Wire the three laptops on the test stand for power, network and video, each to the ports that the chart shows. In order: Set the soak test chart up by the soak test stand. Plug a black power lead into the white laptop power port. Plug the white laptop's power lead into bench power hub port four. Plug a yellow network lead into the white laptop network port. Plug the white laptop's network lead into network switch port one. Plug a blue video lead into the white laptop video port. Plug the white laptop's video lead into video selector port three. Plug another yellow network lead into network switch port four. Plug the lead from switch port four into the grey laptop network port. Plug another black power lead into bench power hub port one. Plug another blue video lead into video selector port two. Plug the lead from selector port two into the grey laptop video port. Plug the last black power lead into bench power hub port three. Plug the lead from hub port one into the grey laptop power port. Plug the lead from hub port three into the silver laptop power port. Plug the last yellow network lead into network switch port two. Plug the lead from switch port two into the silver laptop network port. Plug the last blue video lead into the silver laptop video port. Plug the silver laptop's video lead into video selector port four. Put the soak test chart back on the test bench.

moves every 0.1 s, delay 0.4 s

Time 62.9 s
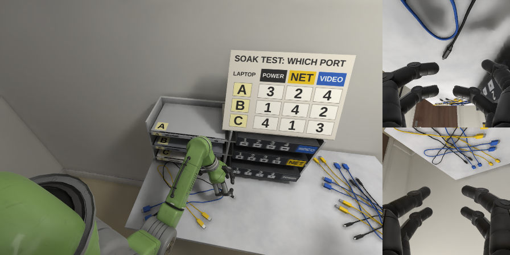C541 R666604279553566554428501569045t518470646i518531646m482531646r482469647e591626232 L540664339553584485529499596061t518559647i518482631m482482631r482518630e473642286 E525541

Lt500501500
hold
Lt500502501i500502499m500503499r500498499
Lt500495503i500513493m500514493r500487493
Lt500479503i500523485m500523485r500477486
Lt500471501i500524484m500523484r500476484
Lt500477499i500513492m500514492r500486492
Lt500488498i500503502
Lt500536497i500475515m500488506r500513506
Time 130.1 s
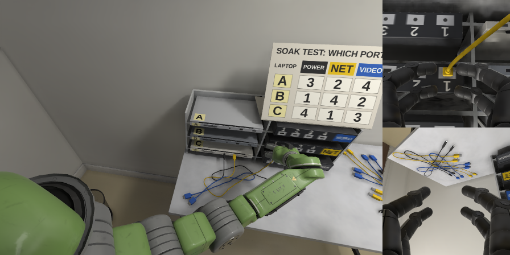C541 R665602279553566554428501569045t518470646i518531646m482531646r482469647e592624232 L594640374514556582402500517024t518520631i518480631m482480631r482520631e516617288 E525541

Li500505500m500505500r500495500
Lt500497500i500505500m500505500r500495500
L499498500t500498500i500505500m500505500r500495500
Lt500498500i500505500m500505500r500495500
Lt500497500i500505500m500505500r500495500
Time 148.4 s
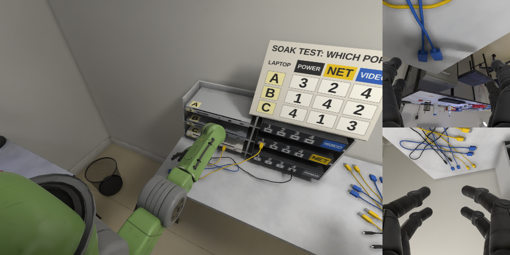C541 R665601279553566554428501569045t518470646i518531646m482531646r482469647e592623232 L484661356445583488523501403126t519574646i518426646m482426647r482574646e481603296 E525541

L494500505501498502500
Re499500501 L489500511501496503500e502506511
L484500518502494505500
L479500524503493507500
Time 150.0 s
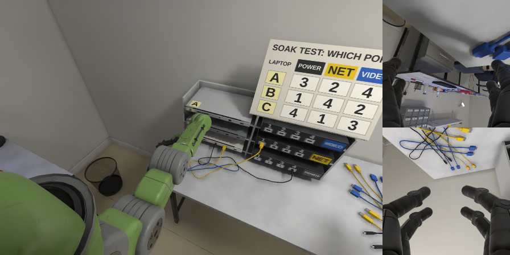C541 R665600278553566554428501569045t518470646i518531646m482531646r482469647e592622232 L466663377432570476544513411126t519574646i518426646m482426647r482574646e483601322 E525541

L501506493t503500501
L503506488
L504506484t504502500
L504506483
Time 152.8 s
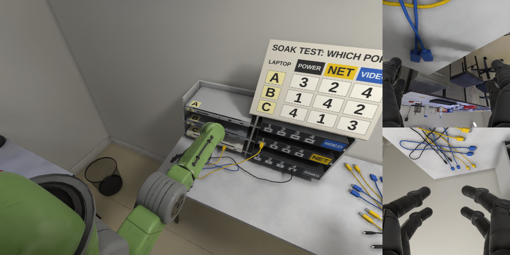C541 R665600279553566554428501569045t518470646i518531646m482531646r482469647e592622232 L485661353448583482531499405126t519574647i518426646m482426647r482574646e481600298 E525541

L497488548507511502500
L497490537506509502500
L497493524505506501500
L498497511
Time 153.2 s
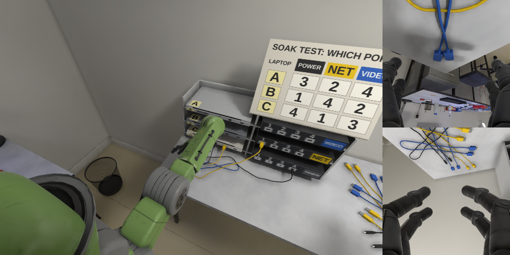C541 R665599279553566554428501569045t518470646i518531646m482531646r482469647e592621232 L484657367444582491523505403126t519574647i518426646m482426647r482574646e483603305 E525541

hold
L499500499501501500500
hold
L498500499500500500500
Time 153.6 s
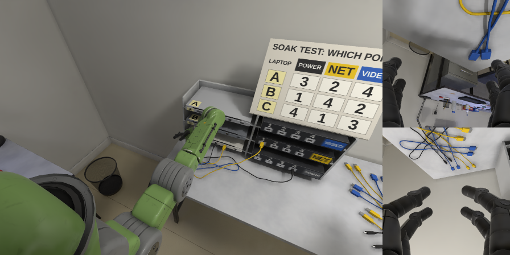C541 R665599278553566554428501569045t518470646i518531646m482531646r482469647e592621232 L483653382441581502512511401126t519574647i518426646m482426647r482574646e486604312 E525541

L493501498500496501500
L487504497500492503500
Re499500501 L479508495499487506500e499498512
L473511492498483508500e497495516
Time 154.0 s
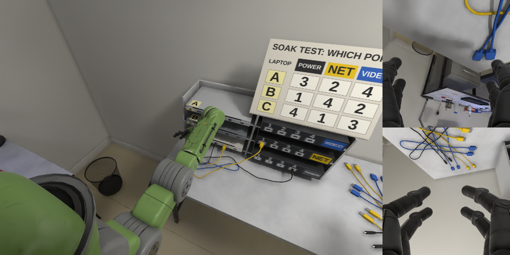C541 R665599278553566554428501569045t518470646i518531646m482531646r482469647e592621232 L483653384441581505510513401126t519574647i518426646m482426647r482574646e486605312 E525541

Re498499501 L470512492498481508500e496496519
L472512492497482507500
L479512494498487505500
L488511496499492503500
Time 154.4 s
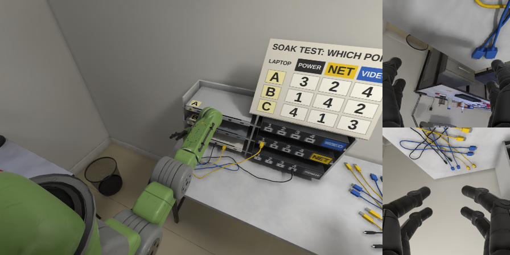C541 R665599279553566554428501569045t518470646i518531646m482531646r482469647e592621232 L478655383437578498520513403126t519574647i518426646m482426647r482574646e485604314 E525541

L495512497
L499511499
L499509500
L499507499
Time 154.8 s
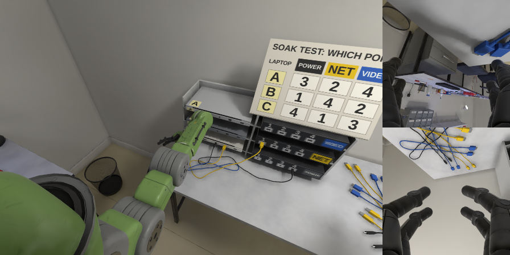C541 R665599278553566554428501569045t518470646i518531646m482531646r482469647e592621231 L467660379433571479542513410126t519574647i518426646m482426647r482574646e483602322 E525541

hold
L499505497
L501505493
L504504487t503499500
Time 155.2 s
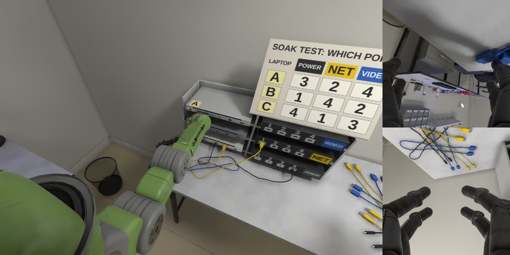C541 R665599278553566554428501569045t518470646i518531646m482531646r482469647e591621232 L466664379432570476545513412126t517575646i518426646m482426647r482574646e483602324 E525541

L505504484
L505503484t504502500
L505504485t504503499
L504503486t503503499
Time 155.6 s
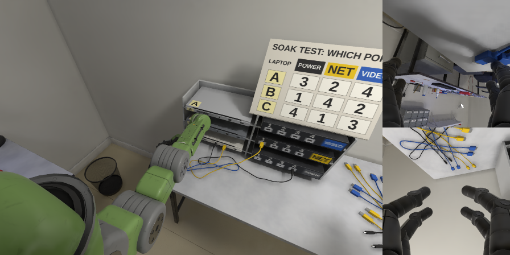C541 R665599279553566554428501569045t518470646i518531646m482531646r482469647e591621232 L467665378433570475545512412126t516573647i518426646m482426647r482574646e483602324 E525541

L502499491
L500493497
L500487498t499499501
L502485496500502499500
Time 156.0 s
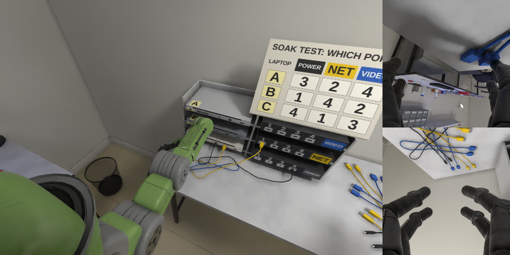C541 R665599279553566554428501569045t518470646i518531646m482531646r482469647e592621232 L469665373433570476545512411126t518573647i518426646m482426647r482574646e483603319 E525541

L507489490499505496500
L512494483499508493500
L516497478498509492500t499500500
L518498476497510491500
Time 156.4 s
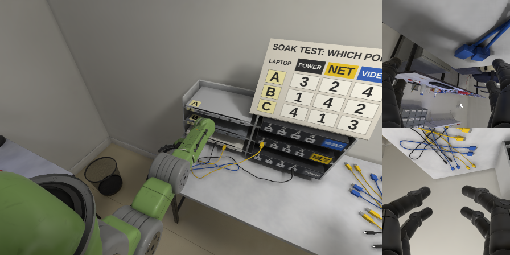C541 R665599279553566554428501569045t518470646i518531646m482531646r482469647e592621231 L470663370433570476545513411126t520575646i518426646m482426647r482574646e483602316 E525541

L518499476497510491500
L518500477497510491500
L515500482497508493500
L510500488497505495500
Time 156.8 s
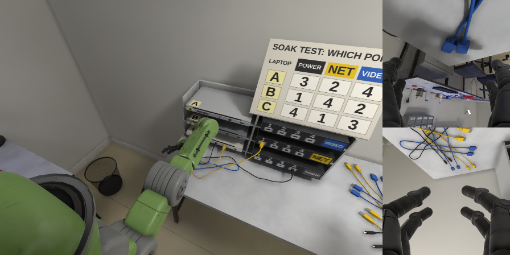C541 R665599278553566554428501569045t518470646i518531646m482531646r482469647e592621232 L475660365437576483536509407126t519574647i518426646m482426647r482574646e482602307 E525541

L505500494498502497500
hold
Le499514500
hold
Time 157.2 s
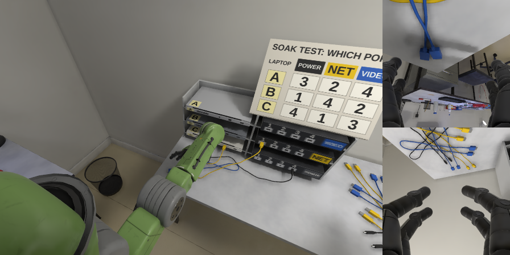C541 R665599279553566554428501569045t518470646i518531646m482531646r482469647e592621232 L483660356444582489522502403126t518574647i518426646m482426647r482574646e480603296 E525541

hold
L496500505501500501500
L494500513501501503500
Re499500501 L492500521502501505500e506509516
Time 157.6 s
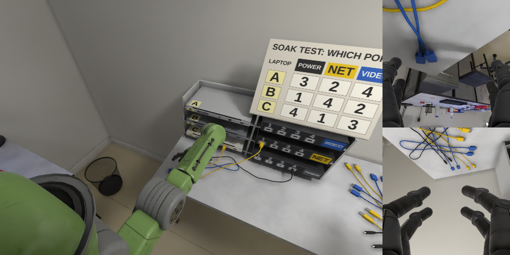C541 R665599279553566554428501569045t518470646i518531646m482531646r482469647e592621232 L485660354446584488520499402126t518574647i518426646m482426647r482574646e480603295 E525541

L491501526503501506500
L490502528503501507500
L489501529504501507500
L489501529504501507500
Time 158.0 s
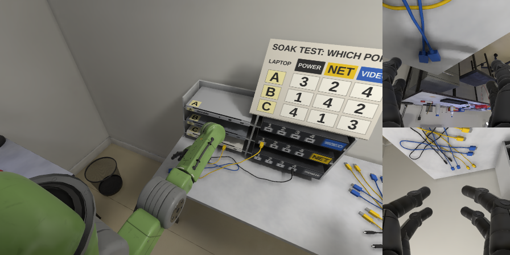C541 R665599279553566554428501569045t518470646i518531646m482531646r482469647e592621232 L483660357444582489520500402126t518574647i518426646m482426647r482574646e481604298 E525541

L489501528504501507500
L490501526504501506500
L491503522503501505500
L494506514503501503500
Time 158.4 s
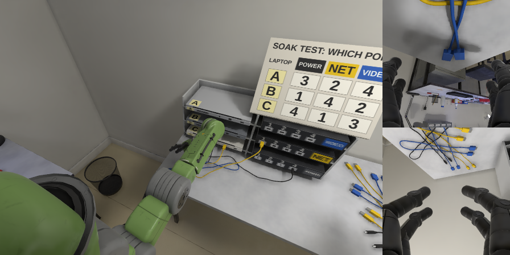C541 R665598279553566554428501569045t518470646i518531646m482531646r482469647e591620232 L479660369436577492519506402126t518574647i518426646m482426647r482574646e484606306 E525541

L497508506
L499509501
L499510499
L499508499
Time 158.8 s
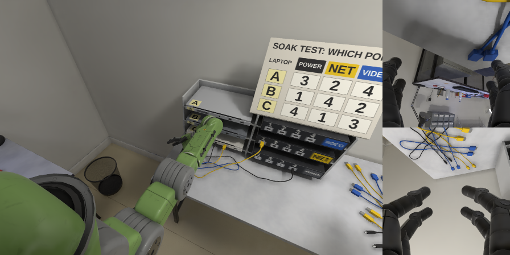C541 R665598279553566554428501569045t518470646i518531646m482531646r482469647e591620231 L475660380429571495518511402126t518574647i518426646m482426647r482574646e486606315 E525541

L499506499500500500500
hold
hold
L499500500t501499500
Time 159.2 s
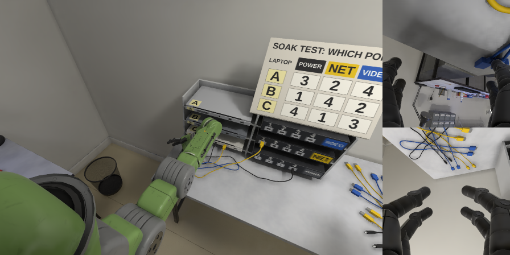C541 R665598278553566554428501569045t518470646i518531646m482531646r482469647e591620231 L475664382429570497518513402126t518574647i518426646m482426647r482574646e487608316 E525541

hold
hold
L499500499t501499500
L499500498t501498500
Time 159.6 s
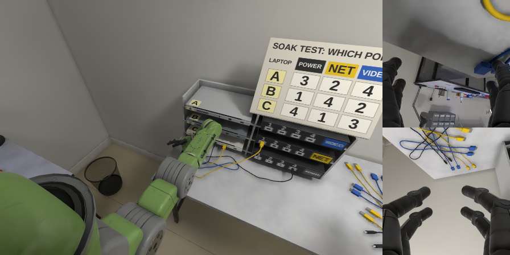C541 R665598279553566554428501569045t518470646i518531646m482531646r482469647e591620232 L475666382429570496518513402126t518575647i518426646m482426647r482574646e487608316 E525541

L501500495
L504501491
L505501489
L504501488t500501500
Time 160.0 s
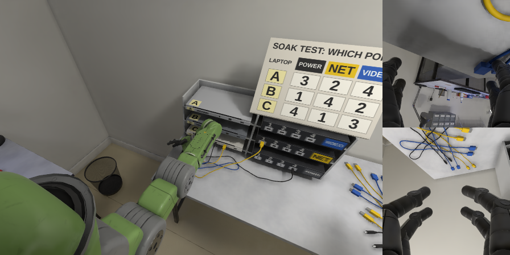C541 R665598279553566554428501569045t518470646i518531646m482531646r482469647e591620232 L475666382429570496518513402126t518575646i518426646m482426647r482574646e487608316 E525541

L504500488t500502500
L504500489t501503500
L503500489
L503501490t501502499
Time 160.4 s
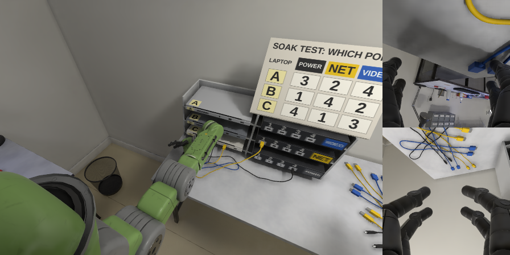C541 R665598279553566554428501569045t518470646i518531646m482531646r482469647e591620232 L477666380429570497517513402126t518572647i518426646m482426647r482574646e487609314 E525541

L502501493
L500500497
L499496499
L498491499
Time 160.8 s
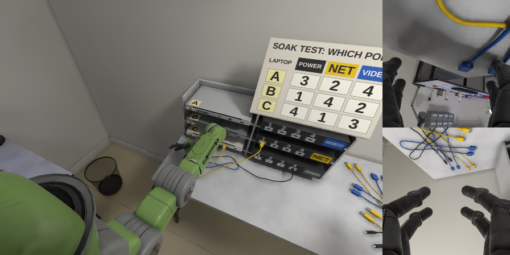C541 R665598279553566554428501569045t518470646i518531646m482531646r482469647e591620232 L479666375429570497517513402126t518573647i518426646m482426647r482574646e487610310 E525541

L499486496500501499500
L501484491499502497500t499499501
L503487483497503494500
L505492475496504491500e490501479
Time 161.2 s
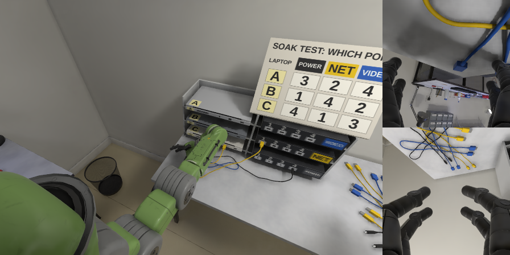C541 R665598279553566554428501569045t518470646i518531646m482531646r482469647e591620232 L479665373429570497517513402126t519575646i518426646m482426647r482574646e487610309 E525541

Re500499501 L505495470494505490500e488500475
Re501500501 L505496469494505490500e488496476
L504498474495504491500
L502499481496503494500
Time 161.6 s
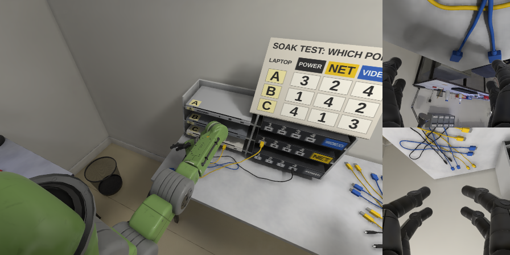C541 R665598278553566554428501569045t518470646i518531646m482531646r482469647e591620231 L480660370432573498515511402126t518574647i518426646m482426647r482574646e485608305 E525541

L501500490497501497500
hold
hold
hold
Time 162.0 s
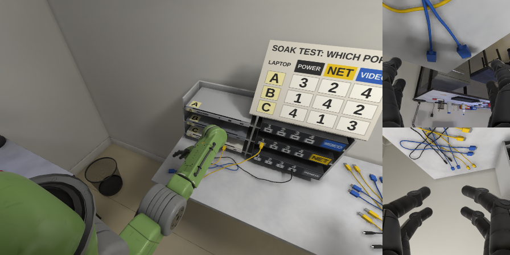C541 R665600279553566554428501569045t518470646i518531646m482531646r482469647e591622232 L483660359442581497509503400126t518574647i518426646m482426647r482574646e480610294 E525541

L498499495500499500500t500497500i500503500m500503500r500497500
L497499492500498500500t500492500i500509500m500508500r500491500
L497500490t500489500i500512500m500511500r500488500
L497500491499498500500t500490500i500511500m500511500r500489500
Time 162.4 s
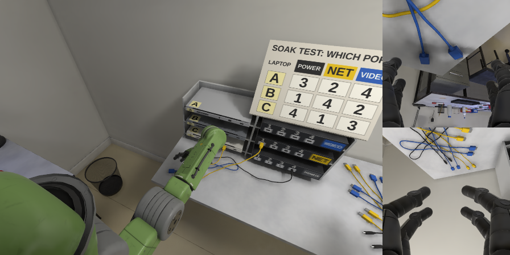C541 R665600279553566554428501569045t518470646i518531646m482531646r482469647e591622232 L484660356445584496507500400126t518574647i518426646m482426647r482574646e479609292 E525541

L498500494t500492500i500511500m500511500r500489500
L499500498t500494500i500511500m500511500r500489500
Lt500495500i500511500m500511500r500489500
Lt500494499i500511498m500511499r500489499
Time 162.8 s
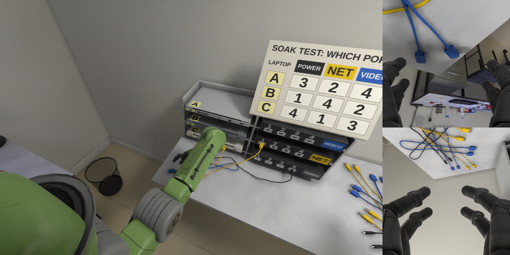C541 R665600279553566554428501569045t518470646i518531646m482531646r482469647e591622232 L483660353445584495509500400114t518566647i518435647m482435647r482565647e478609290 E525541

Lt500493499i500512494m500511495r500489494
Lt500492499i500513488m500512490r500488489
Lt500491498i500512486m500513485r500487485
Lt500491495i500511491m500511489r500489490
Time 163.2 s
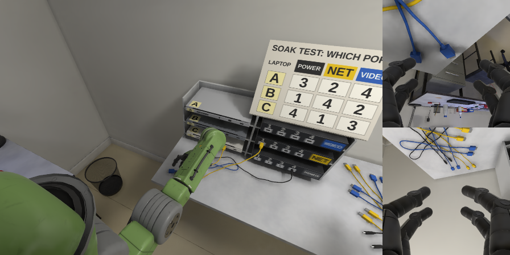C541 R665600279553566554428501569045t518470646i518531646m482531646r482469647e591622232 L483660352445583494510499401093t518557647i518447647m482447647r482553647e478608290 E525541

Lt500491491i500505495m500509494r500491495
Lt500490488m500502498r500497499
Lt500489489i500503499m500503499r500497499
Lt500491494m500502500
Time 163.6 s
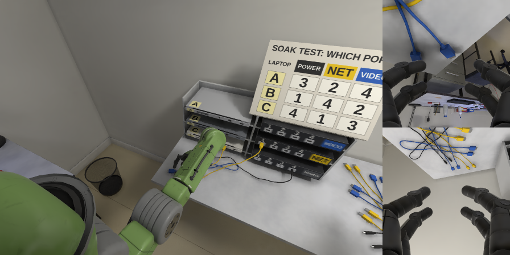C541 R665600279553566554428501569045t518470646i518531646m482531646r482469647e591622232 L483660352445583493510499401063t518546646i518466635m482465637r482534636e478608290 E525541

Lt500496500m500503499r500497499
Lt500498502i500512496m500513496r500488496
Lt500497499i500501500m500501500r500499500
L498501499500500501500t500497497i500501500m500501500r500499500
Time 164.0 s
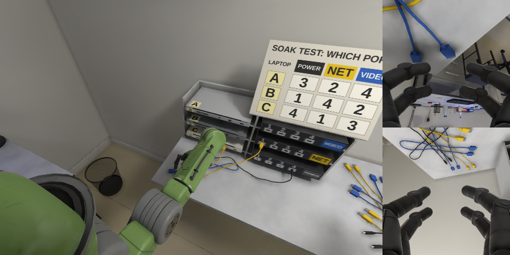C541 R665600279553566554428501569045t518470646i518531646m482531646r482469647e591622232 L483660352445583493510499401043t518532633i518472630m482472631r482527631e478608290 E525541

L497504499500499503500t500498498i500496502m500495502r500504502
L495506499500498506500t500499500
L494508499499497509500m500498501r500502501
L494508499499497510500
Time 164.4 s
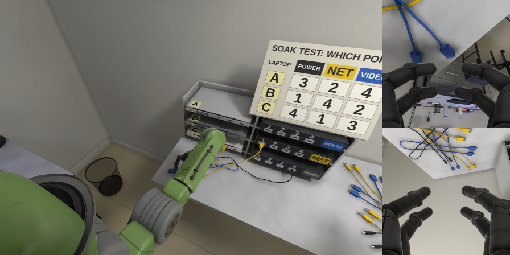C541 R665600279553566554428501569045t518470646i518531646m482531646r482469647e591622232 L483660352445583493510499401031t518526632i518480628m482480629r482520628e478608290 E525541

L493509498499497510500
L493509498499497510500e508505510
L493509498498496510500e509506511
L494510499498497509500e508505511
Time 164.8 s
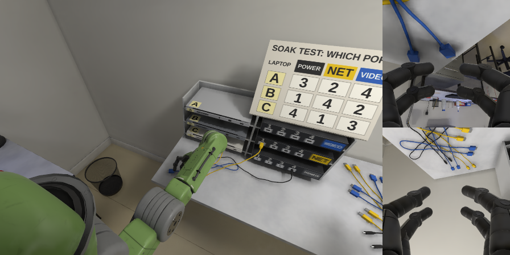C541 R665600279553566554428501569045t518470646i518531646m482531646r482469647e591622232 L482663351439578491513499401032t518524631i518476630m482476630r482523630e480609292 E525541

Re500500501 L495510499499498508500e507506510
L496511499499498505500
L497512498500499502500
L498511499
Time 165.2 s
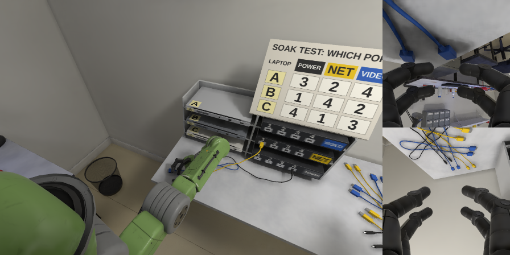C541 R665599279553566554428501569045t518470646i518531646m482531646r482469647e592621232 L479665351428568486518499402032t518524631i518476630m482476631r482524630e483609296 E525541

L498508499
L499504500
L499504499
hold
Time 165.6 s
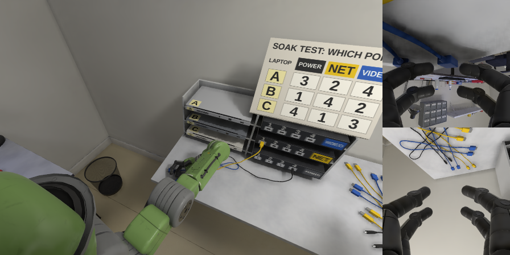C541 R665599279553566554428501569045t518470646i518531646m482531646r482469647e592620232 L477669350423561483521499402032t518524631i518476630m482476631r482524630e485611299 E525541

Li500500501
Lt500498500i500501501m500502500r500499500
Lt500495500i500504501m500505500r500495500
hold
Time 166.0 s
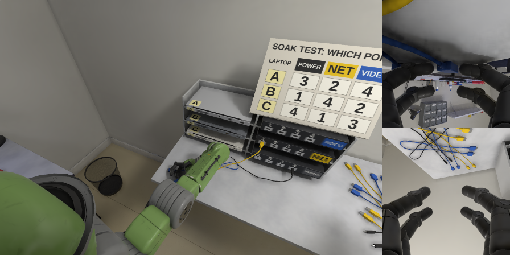C541 R665599279553566554428501570045t518470646i518531646m482531646r482469647e592621232 L477671351423561483521500402032t518524630i518476630m482476631r482524630e486612300 E525541

Li500505500m500505500r500495500
Lt500498500m500505500r500495500
Lt500498500i500505500m500505500r500495500
Lt500497500m500505500r500495500
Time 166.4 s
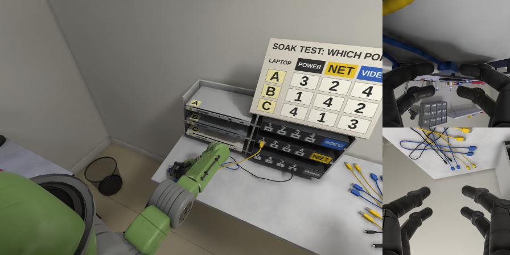C541 R666599279553566554428501569045t518470646i518531646m482531646r482469647e592621232 L477671351423562484521500402029t518522630i518477630m482478631r482522630e485612300 E525541

Lt500497500i500505500m500505500r500495500
Lt500496501i500504501m500505500r500495500
Lt500499501i500500501m500505500r500495500
Lt500502500m500505500r500495500
